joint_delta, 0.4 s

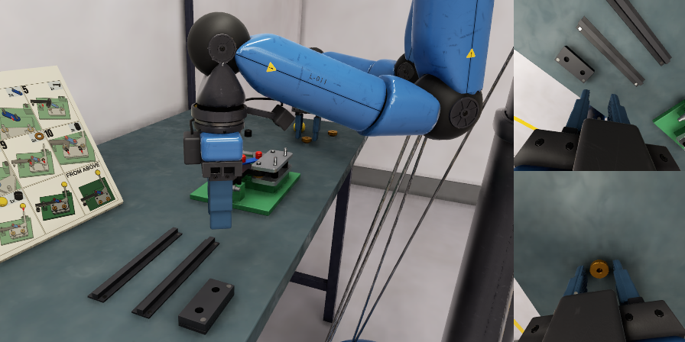R joints 25 -2 97 0 -94 -117, 391 -358 24, 0 0 -100, 100 5 0, 44. L joints 35 -15 125 0 -110 -1, 287 361 115, 0 0 -100, 57 -82 0, 32. Torso joints 819. Base. Camera 36 795 379, 38 -85 -37, -91 -42 3

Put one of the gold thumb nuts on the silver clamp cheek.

R500502492500507500500 B500500500
